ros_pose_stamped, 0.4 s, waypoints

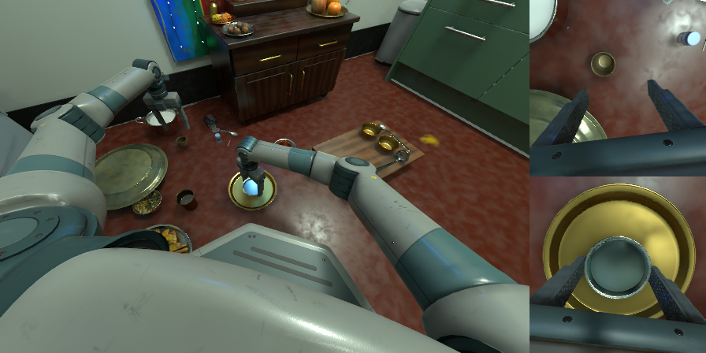R 511 200 24, 0 0 -100, -50 -87 -1, 98. L 644 625 162, 0 0 -100, 34 -94 0, 92. Camera 121 23 742, 53 16 -83, 29 -96 0
right_pose: {position: {x: 0.5108, y: 0.1996, z: 0.0242}, orientation: {x: -0.966, y: 0.258, z: -0.001, w: 0.003}}
right_gripper: {position: 0.0983}
left_pose: {position: {x: 0.6440, y: 0.6249, z: 0.1623}, orientation: {x: 0.985, y: 0.173, z: 0.000, w: 0.001}}
left_gripper: {position: 0.0921}

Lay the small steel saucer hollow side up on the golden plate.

right_pose: {position: {x: 0.5105, y: 0.1988, z: 0.0191}, orientation: {x: -0.966, y: 0.258, z: -0.001, w: 0.003}}
right_gripper: {position: 0.0945}
